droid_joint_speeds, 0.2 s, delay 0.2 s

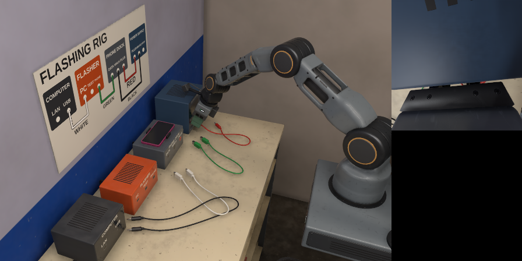R joints 25 54 76 19 31 -40, 636 -236 54, 39 1 -92, 1 -100 0, 28. Torso joints 499. Base. Camera 207 938 871, 29 -77 -57, -94 -35 0

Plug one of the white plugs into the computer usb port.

[-0.11, -0.29, 0.28, -0.25, 0.13, 0.36, 0.70, -0.001, 0.000, 0.000, 0.00]
